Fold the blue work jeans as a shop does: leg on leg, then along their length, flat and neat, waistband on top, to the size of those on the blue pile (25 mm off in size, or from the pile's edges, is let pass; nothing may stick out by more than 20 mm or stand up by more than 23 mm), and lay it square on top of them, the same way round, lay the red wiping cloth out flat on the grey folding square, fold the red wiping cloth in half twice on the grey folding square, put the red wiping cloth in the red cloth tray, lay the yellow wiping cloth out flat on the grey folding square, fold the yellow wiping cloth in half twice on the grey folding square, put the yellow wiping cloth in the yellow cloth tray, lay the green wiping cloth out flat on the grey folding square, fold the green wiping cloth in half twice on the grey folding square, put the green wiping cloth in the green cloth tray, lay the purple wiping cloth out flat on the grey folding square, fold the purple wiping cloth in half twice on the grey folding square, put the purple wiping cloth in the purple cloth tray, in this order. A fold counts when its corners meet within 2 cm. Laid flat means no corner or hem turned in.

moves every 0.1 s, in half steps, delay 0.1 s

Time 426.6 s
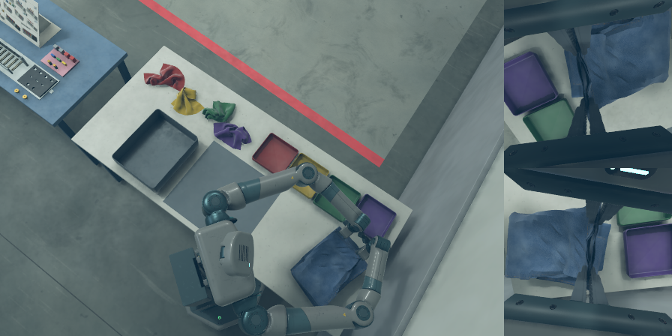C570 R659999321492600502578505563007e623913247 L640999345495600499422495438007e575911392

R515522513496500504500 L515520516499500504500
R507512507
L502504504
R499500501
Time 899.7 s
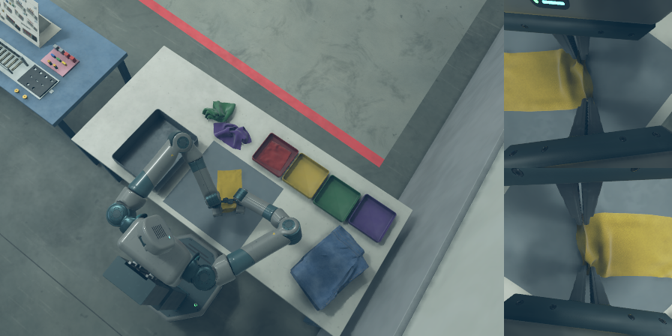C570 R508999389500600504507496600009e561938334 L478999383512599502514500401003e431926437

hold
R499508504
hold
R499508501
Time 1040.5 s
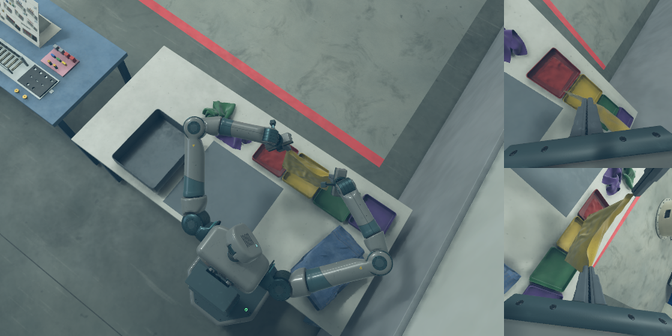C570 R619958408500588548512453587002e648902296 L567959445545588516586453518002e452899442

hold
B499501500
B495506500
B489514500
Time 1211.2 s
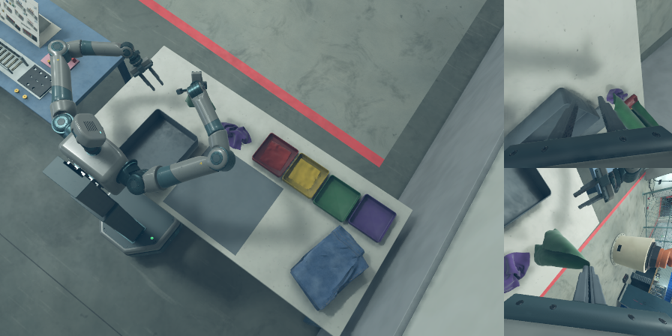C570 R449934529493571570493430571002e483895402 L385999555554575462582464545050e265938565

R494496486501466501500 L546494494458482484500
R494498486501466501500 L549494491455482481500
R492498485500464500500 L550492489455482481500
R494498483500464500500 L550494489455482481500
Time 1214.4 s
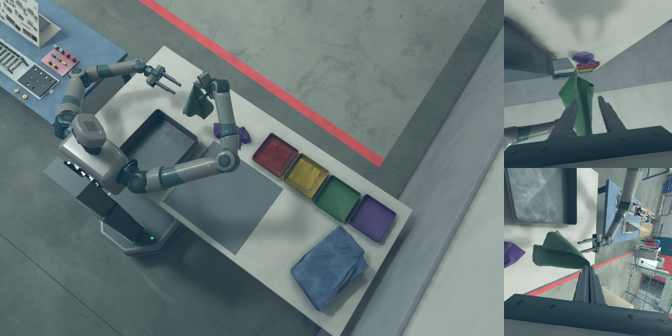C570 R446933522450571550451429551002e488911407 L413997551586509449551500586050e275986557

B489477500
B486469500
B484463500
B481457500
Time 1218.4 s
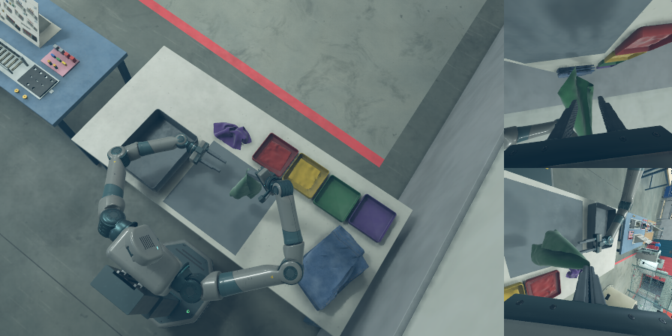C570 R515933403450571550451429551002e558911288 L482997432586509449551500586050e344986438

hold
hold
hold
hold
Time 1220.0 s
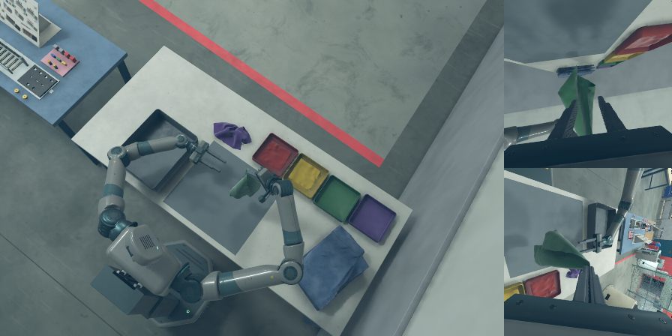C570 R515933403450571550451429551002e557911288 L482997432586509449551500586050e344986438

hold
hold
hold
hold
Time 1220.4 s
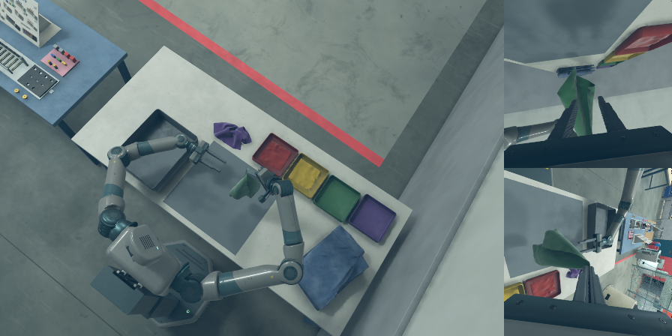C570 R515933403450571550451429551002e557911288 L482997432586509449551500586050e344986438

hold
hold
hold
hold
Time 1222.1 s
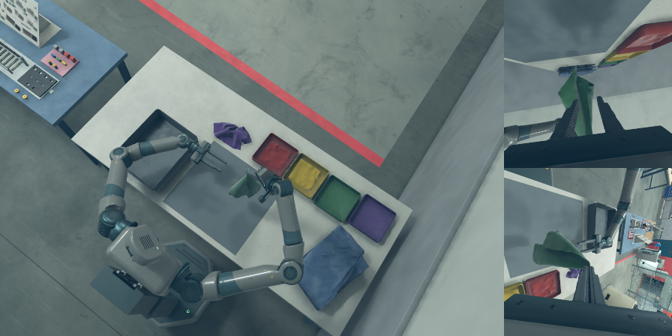C570 R515933403450571550451429551002e557911288 L484997432584507447553500585042e346988437

L559498483497516494497e600542483
L566500481494518495500
L570500477495518493497
L567498474497516494500e610518484
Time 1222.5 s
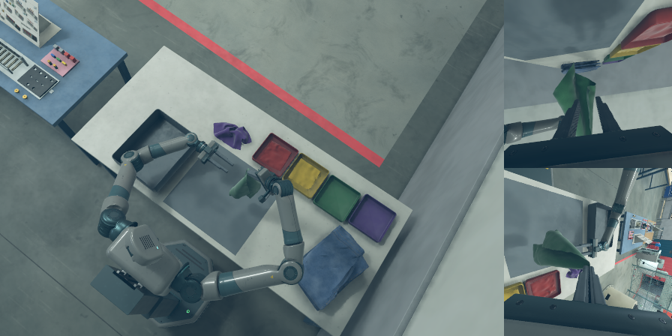C570 R515933403450571550451429551002e558911288 L493997430579504439561500580036e359994435

L564496472497514494500
L554496471497510494500
L547498470496508496500
L542498468496506496500
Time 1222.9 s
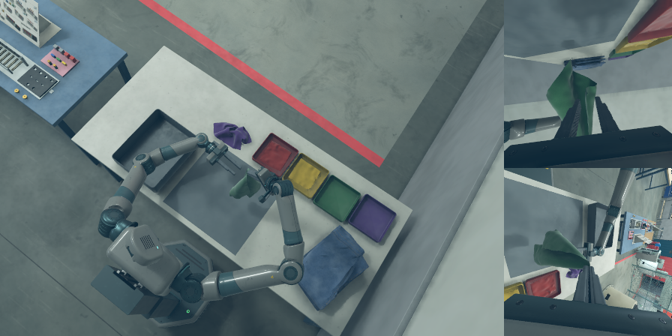C570 R515933403450571550451429551002e557911288 L503997425575500433567500575036e375996432

L541498464496504496503
L541498461
L538498461497500497495
L535498462498500496500
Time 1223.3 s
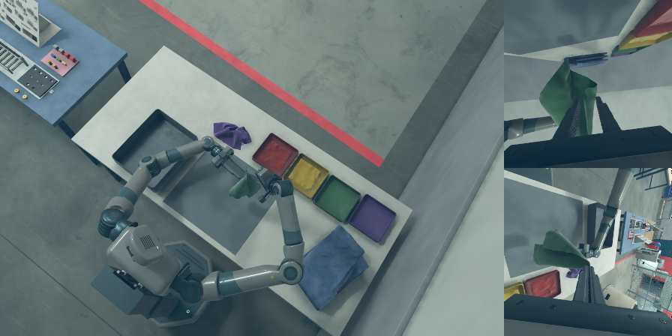C570 R515933403450571550451429551002e557911288 L510997420573497432568500573039e382998430

L531498466498500496496
L523498472
L515498481499500499500
L508498488
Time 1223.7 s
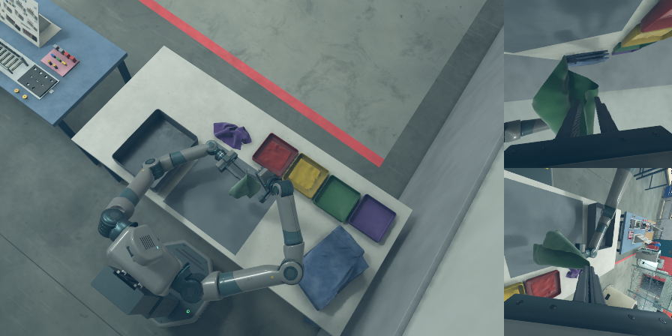C570 R515933403450571550451429551002e557911288 L515997415573495432568500573033e387999427

hold
hold
hold
hold
L497498497500500500493
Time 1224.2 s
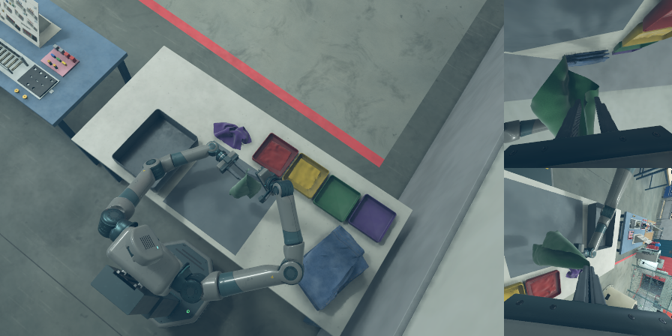C570 R515933403450571550451429551002e557911288 L516997414573495432569500573033e388999427

hold
hold
L497498500
L497498500500500500494
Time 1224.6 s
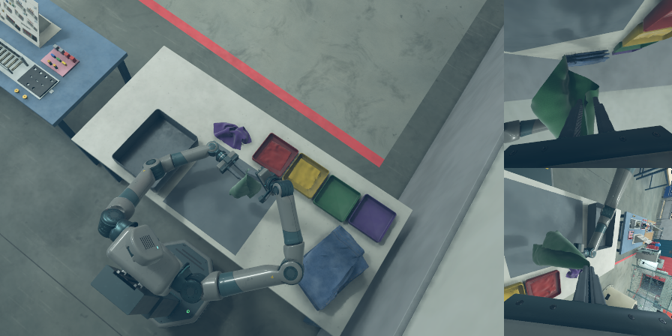C570 R515933403450571550451429551002e557911288 L516997414573495432569500573026e388999427

hold
hold
hold
L496496499500500500493
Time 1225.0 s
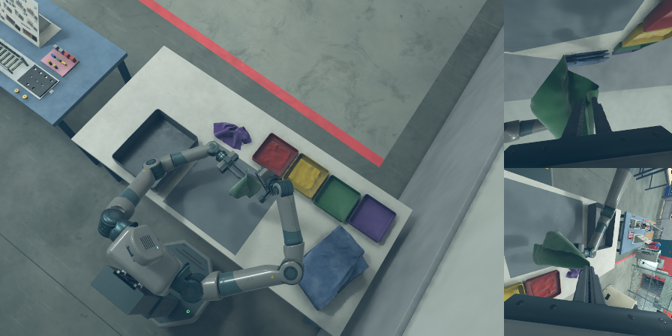C570 R515933403450571550451429551002e557911288 L516997414573495432569500573020e388999427

hold
hold
hold
L499498499501500499496
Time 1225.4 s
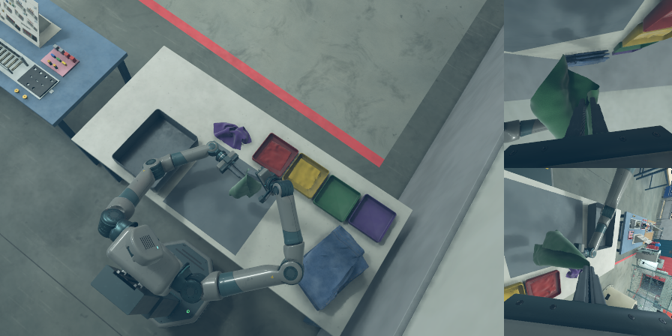C570 R515933403450571550451429551002e557911288 L516997414573495432569500573013e388999427

hold
L499498499500500500497
hold
L496498499499500499506
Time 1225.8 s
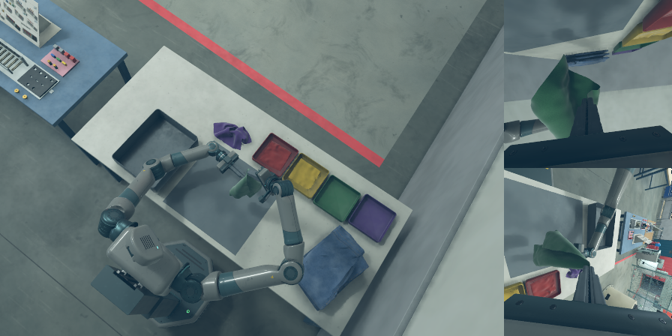C570 R515933403450571550451429551002e557911288 L516997414573495432569500573002e388999427

hold
hold
hold
L499498499
L499498499500500500495
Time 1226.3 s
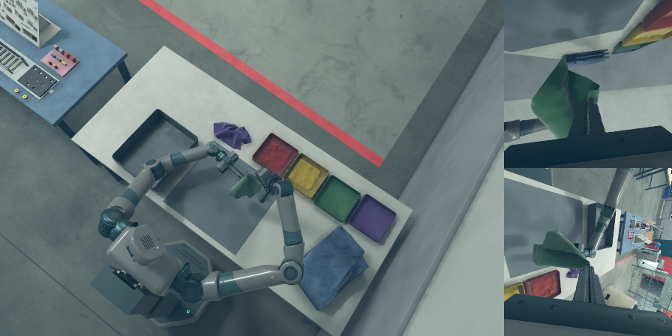C570 R515933403450571550451429551002e557911288 L516997414573494432569500573006e388999427

hold
hold
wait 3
R497500497500498497500 L496496502503502503500
R498502496501496496500 L496494504504502504500
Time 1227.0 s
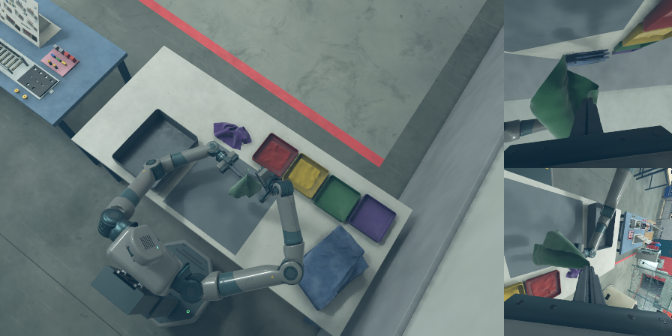C570 R515933403450571550451429551002e557911288 L516997414573494432569500573002e388999427

R500504494501494490500 L496488510509504508500
R502508491502492486500 L495484514513504512500
R504510490503488481500 L495478520518506516500
R504514487503486479500 L494474524522506520500
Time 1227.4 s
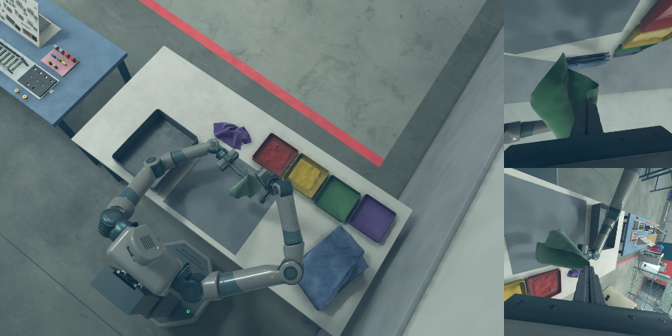C570 R516934402452573549446432549002e557911288 L516996416571501430570500571002e389997429

R506516484502484474500 L494470527525508523500
R508518483502482472500 L494468530528510526500
R509520481503482470500 L493466531528510526500
R509520481503482470500 L493466531528510528500
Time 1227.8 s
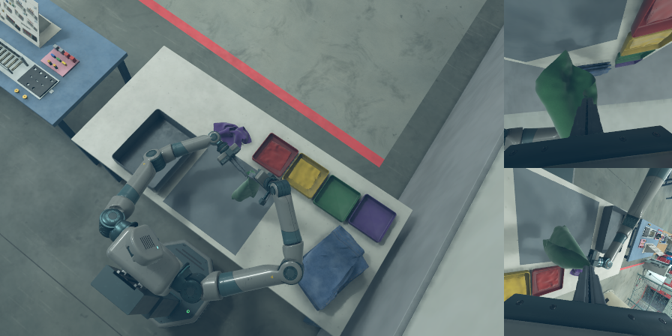C570 R517937400458578546433439542002e557910288 L515992420567518428573499568002e391985434

R512520481503482470500e497490500 L493466531530508527500
R509520481502482472500 L494466530530508527500
R511520483502482472500 L496468529529510524500
R512520481502482472500 L497468527528512523500
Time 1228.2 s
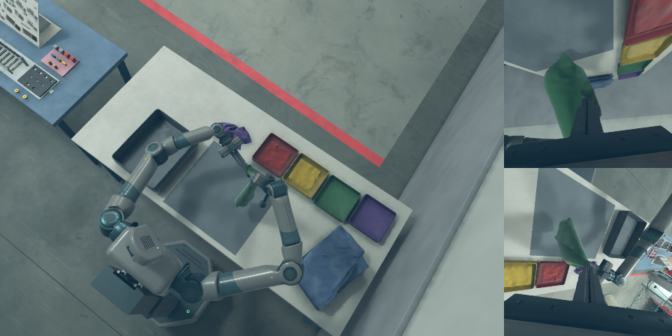C570 R519941397466583544421450535002e557909287 L515987425560538430576500565002e395970438

R512520478502482472500 L498468526528512520500
R513520477503482470500 L497466527529514518500
R513522477503480470500 L497464527531514520500
R513522477503480470500 L497464530531514520500
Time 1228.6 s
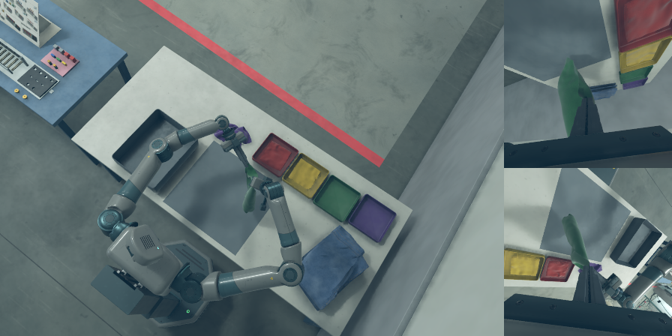C570 R521944394475587542411462526002e557908286 L515982430550555433581499559002e403957438

R513524477503480470500 L497464530532514521500
R513526477504480469500e502498486 L498466528532514521500
R512526475504480469500 L497468524532514521500
R512524475503480470500 L495470523532514521500
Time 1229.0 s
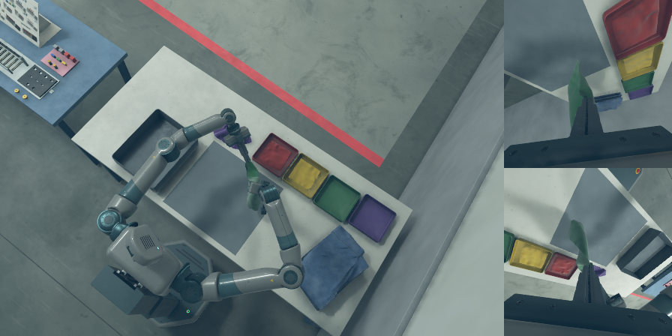C570 R524948391485590542404477515002e557908283 L516977434538570440585499552002e414943433

R510524477502482472500 L494470519531514520500
R509522481503482473500 L492472515531512520500
R506520484503484476500 L492476509530510514500
R504518487503486479500 L493480505530508506500
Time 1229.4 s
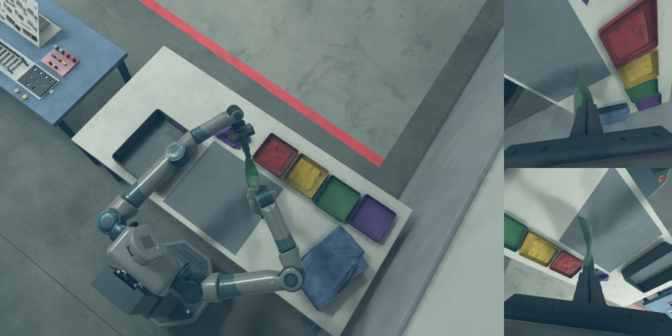C570 R526952388495591542400492505002e558908281 L516973438526582449589500546002e428930422

R502516489502488480500 L492484503528508499500
R501518490500488479500 L492484506531508493500
R504520490500486476500 L495484509535508491500
R506522487502484474500 L499482507539510490500e449474532
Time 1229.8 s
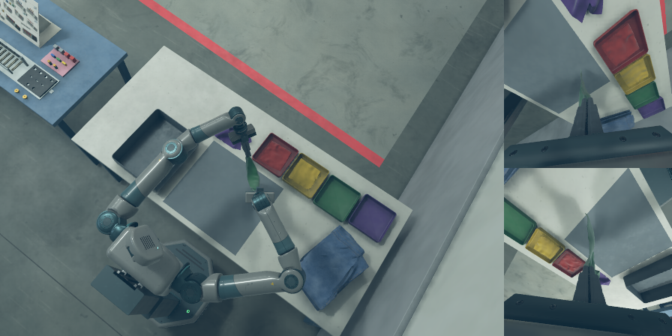C570 R527956386502590543400503498002e558908279 L515970439524590463591493542002e426926423

R508524485503482473500 L500480506542510490500
R505524486503482473500 L499480507542510490500
R504524487503484473500 L498480509542510490500
R501522490503484476500 L499482510541510491500
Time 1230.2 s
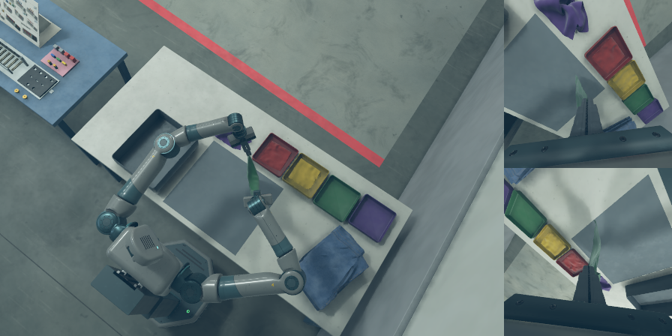C570 R528960384511589545402518489002e558909278 L516968440527595483592480534002e417922429

R502520491502486477500 L499482510536508493500
R502518491502488480500 L499486507532508494500
R502514491502490483500 L499486504527506495500
R501510493501492487500 L499488504521504495500
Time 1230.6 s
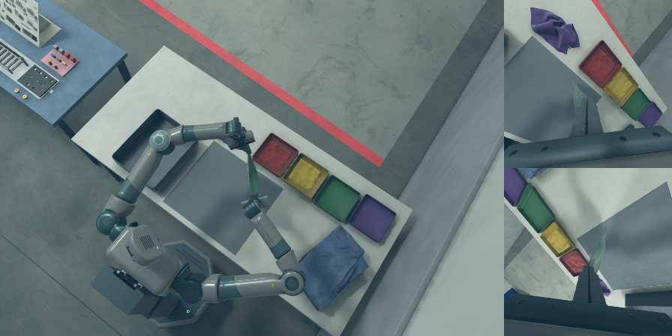C570 R529963382518586547406529482002e559910277 L516966442531595500592470525002e412918431

R500506494500494492500 L497492503515504495500
R499502499500496494500 L497494503508502497500
hold
hold
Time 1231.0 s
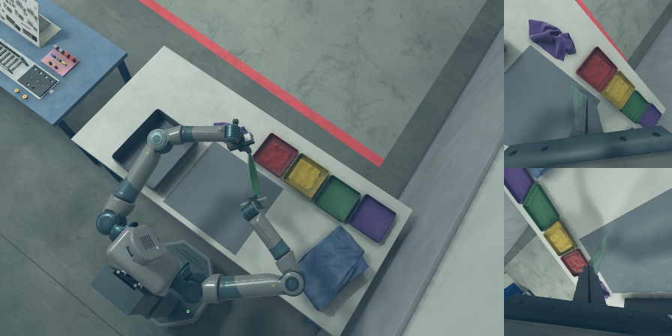C570 R530964382521585548408534479002e559911276 L517965443533594507592466521002e410916432

R496498499
hold
hold
hold
L496498499
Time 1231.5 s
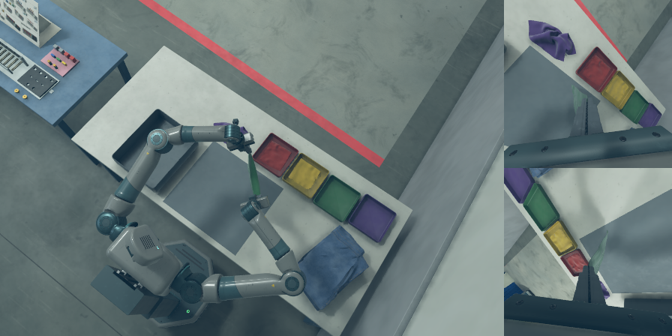C570 R530965382521585548408534479002e559911276 L517964443533594507592466521002e410916432

hold
L494498497
hold
hold
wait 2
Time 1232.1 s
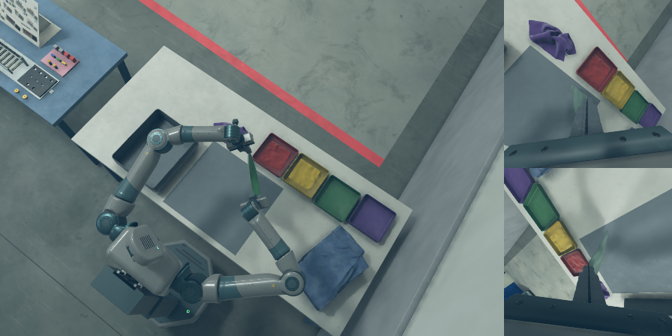C570 R530965382521585548408534479002e559911276 L516965443533594507592466521002e410916432

R497506497 L497506500
R496518496 L496516499
R493532496497498497500e500510506 L493532499e500514503
R490542496497496497500 L491542498
R487546496496494496500 L489548498
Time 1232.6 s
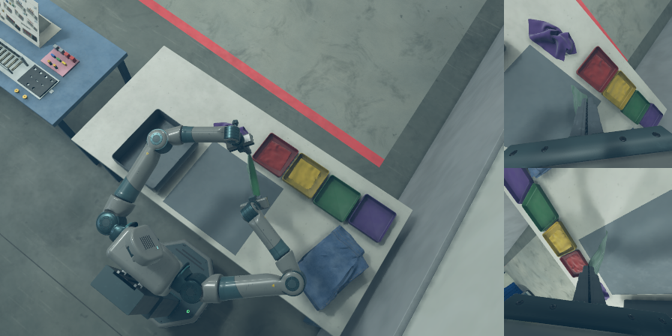C570 R529968381521586547408534479002e559912276 L516968443533594507592466521002e409917433

R481544494495492493500 L483544498
R471542493494490492500 L471542496
R461540489492486490500 L460540493
R453540489492484490500 L450540492
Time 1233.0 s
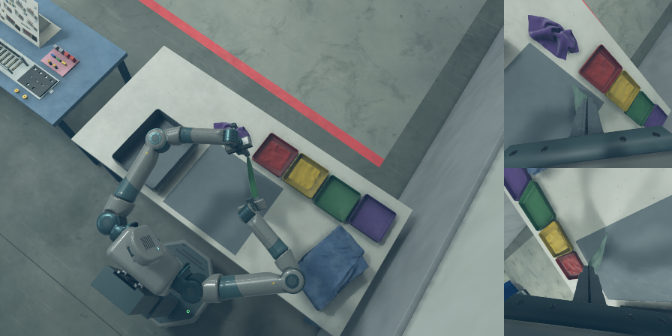C570 R527975381522586546411536474002e559914278 L514975442533594507592466521002e407920434

R448542485491484489500 L444542490
R446544485490484491500 L444546487
R444548484488484489500 L444550487
R443550486488482489500 L441552487500502500500
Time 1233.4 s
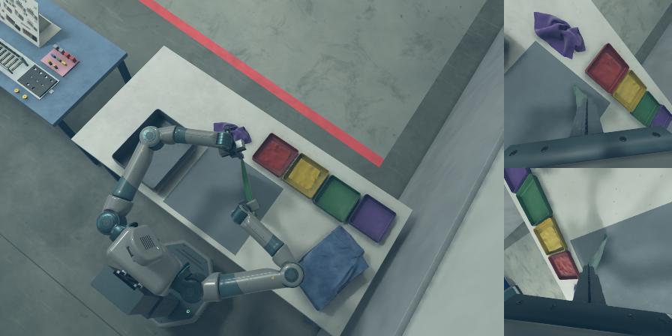C570 R519982379522587544415540465002e559915284 L506982441533594507592466521002e399924439

R440554486487482488500 L440552489e450524522
R438556484488482489500 L437554489
R438558484488482489500 L437554489501502501500
R440560483487484491500 L437556486
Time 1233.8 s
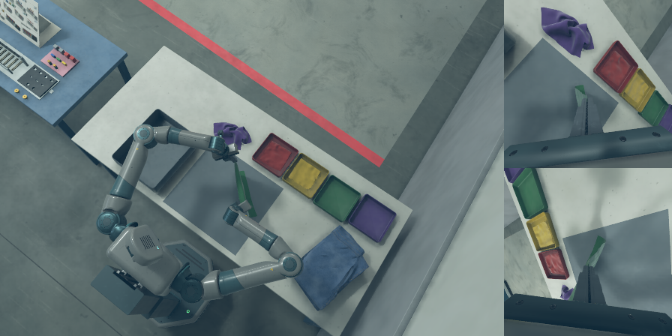C570 R510990377524588540422542454002e558916293 L497990439533594507592466520002e390927443

R438562482485484492500 L438558484500504503500
R440562483487484494500e479518576 L436562485
R440564483487484494500 L436564485500504503500
R440564483488484495500 L436564485500504503500
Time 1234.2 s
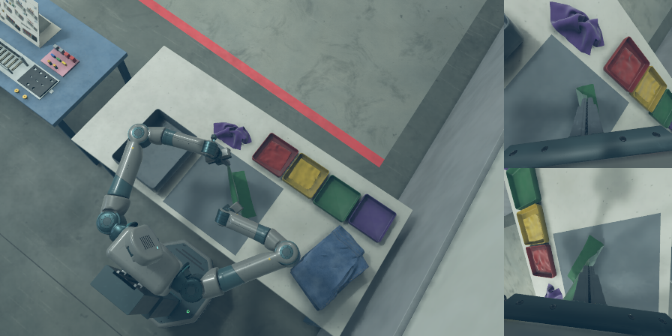C570 R501999375524590536428542445002e555918305 L488999437532594507593467518002e382932445

R438564482487484496500 L437566483
R438562484488486495500 L438564484502504504500e461530507
R440560486488486495500 L438564484
R441558484488488495500 L441560484500502503500
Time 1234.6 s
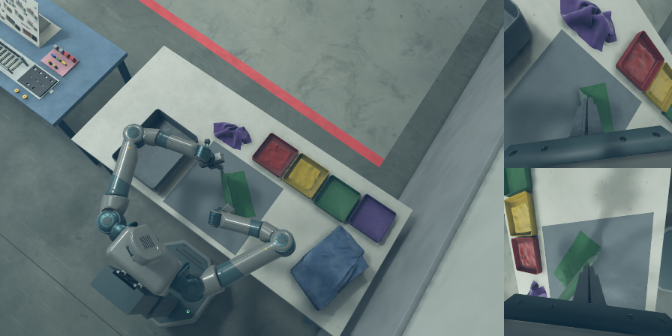C570 R492999372524592533434540436002e551922317 L478999435531595507593468516002e375937447

R441556481490488496500 L443558486500502503500
R440554483490488496500 L443556486
R443554483491488498500 L446554485500502503500
R446554485491488498500 L447552484e466522502
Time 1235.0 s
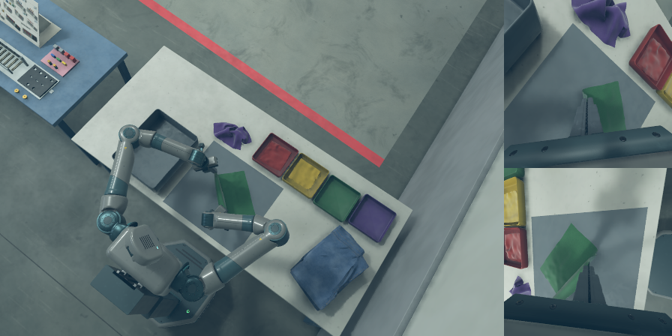C570 R483999370524593529439538430002e545929329 L469999433530595507594469516002e368942448

R448552485491490498500 L448552485500502503500
R453550487494490497500 L448550485
R453550487494492497500 L450548487
R454546485494492497500 L450544487
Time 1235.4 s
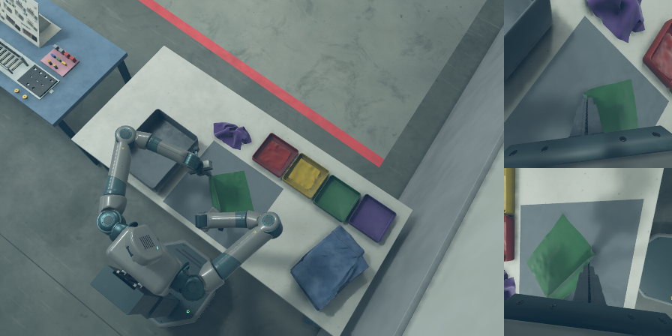C570 R475999368524593527444536425002e539935339 L461999431529596506594470515002e362945448

R453542487494492497500 L451542488500502503500
R454538485494492497500 L454538491
R455536486494492497500 L456534489501504501500
R455532486 L457532491
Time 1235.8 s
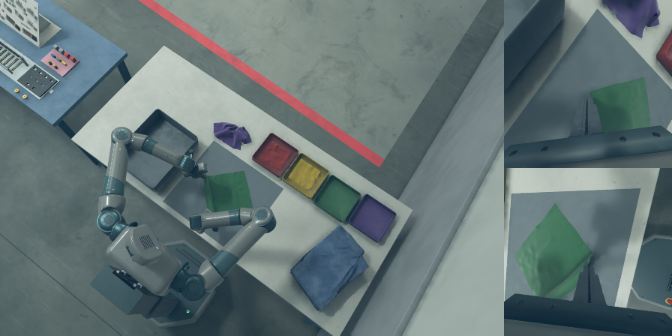C570 R468999367524594525447534422002e532942347 L454999430528596506595471514002e356949448

R455530486496494499500 L458528489
R460526488496494499500 L461526489
R464524489 L464524489500502500500
R470520491499496499500 L470522489
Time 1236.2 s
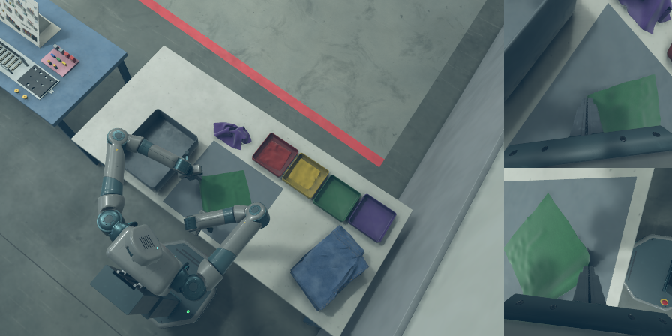C570 R461999365524594523450533420002e526948353 L447999428528596506595471513002e350952448

R476518491499496499500 L476518491
R480514492 L481516491
R484510494 L486512495
R490504496500498500500 L493506496501500501500
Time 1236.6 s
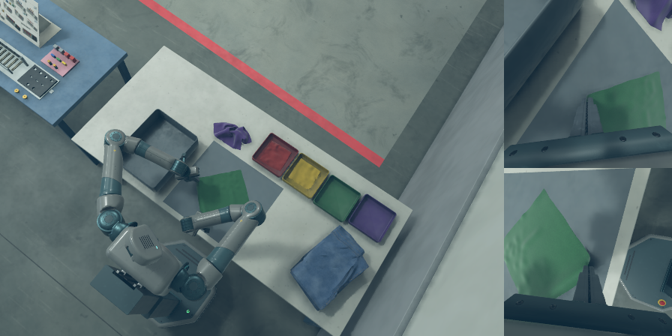C570 R457999364524594523452532418002e521951356 L444999427529596506595471513002e346955447

L497502497
hold
L500498497
hold
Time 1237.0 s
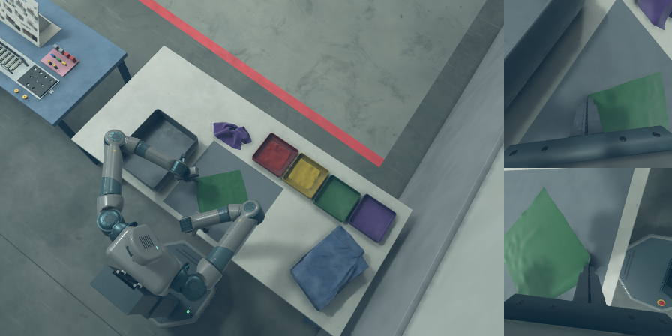C570 R456999364524594523453532418002e520952357 L443999427528596506595471512002e346955447

hold
hold
hold
R504500496 L503498497
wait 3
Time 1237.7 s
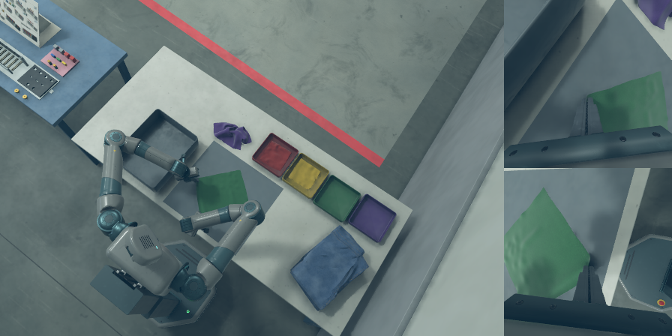C570 R457999364524594523453532418002e520952357 L443999427528596506595471512002e346955447

L501498499
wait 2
R498500496499500501515 L500498497500500500515
R500500494497500506508 L497498497500500503508
R498500493495502512500 L496498496497500506500
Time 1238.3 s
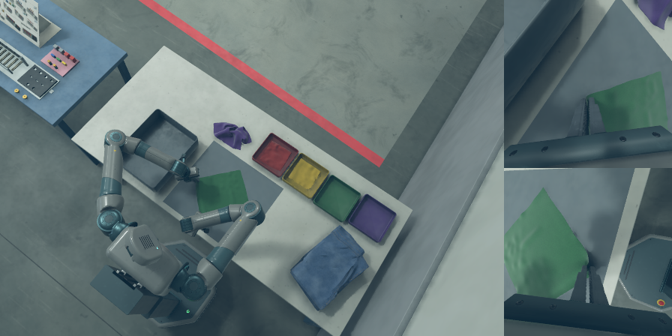C570 R457999364524594523453532418014e520952357 L443999427528596506595471513017e346955447

R498500490494502516505 L494498497496500510497e519486503
R497502489492502520500 L493498496495500512500
R497502489491502522500 L493500496495500514500
R494502489487502520500e546502458 L490502496495500517500
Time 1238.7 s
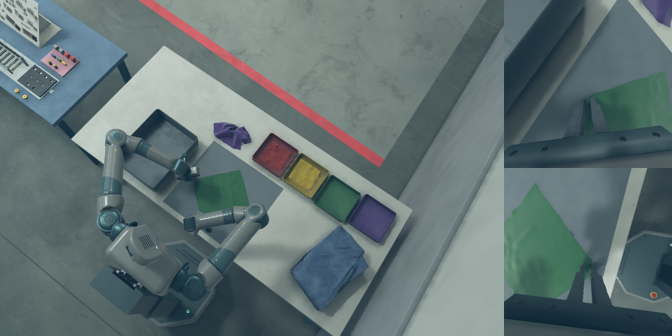C570 R456999363516597519449525417014e525952353 L442999427523597504596476513014e348954447

R494502489484502518500 L490502496495500520500
R492502488480500517500 L487500496497500524500
R492502488478500515503 L487500496497500527503
R492502488478500515500 L487500494497500527500
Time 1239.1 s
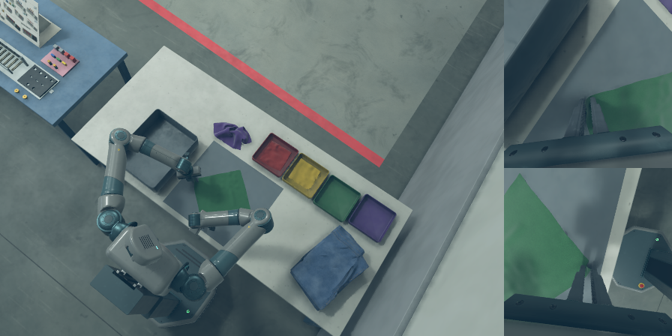C570 R455999362507599510447512416014e531952348 L441999427513599502598487514014e353952448

R494502489481500512500 L487502496497500524500
R494500489485500511500 L487500496497500519500
R492500488488500508500 L487498496498500514500
R492498485492500506500 L486498495498500511500
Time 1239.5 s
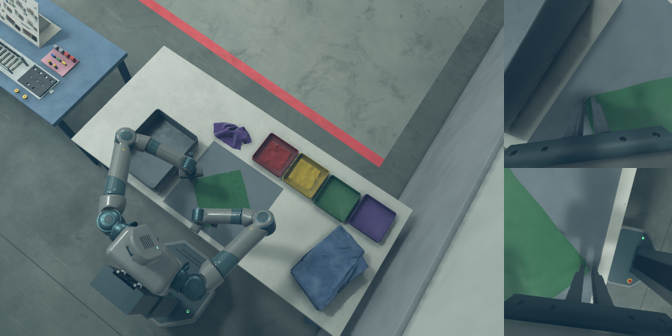C570 R454999360500600500447500415017e533951345 L439999427500600500599500514017e360951448

R491498483493500505500 L486498495499500510500
R491498483494500503500 L486500495
R491500483494500503505 L487498496500502506505
R492496485 L487496496
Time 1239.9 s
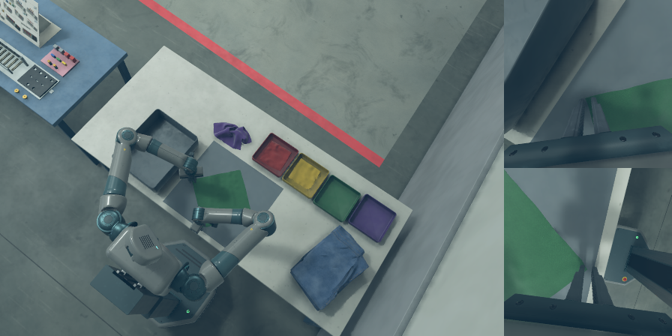C570 R453999358498600496447496416017e534951345 L436999426496600499599505514021e362950448

R495492487 L489490498
R497478489504500498500 L490478496500500497500
R497466492507500495504 L491464498501500493504
R495458493508500494500 L494458497501498490500
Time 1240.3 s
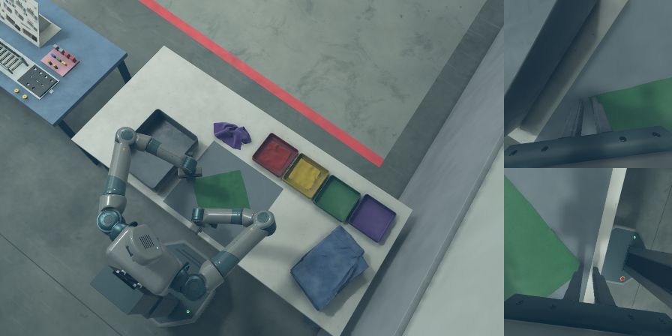C570 R452999356497600496447495416026e534951345 L435999426495600499599505513026e361949448

R494460495507500495500 L496460499
R496472496506500497500 L499472499500500494500e486482501
hold
hold
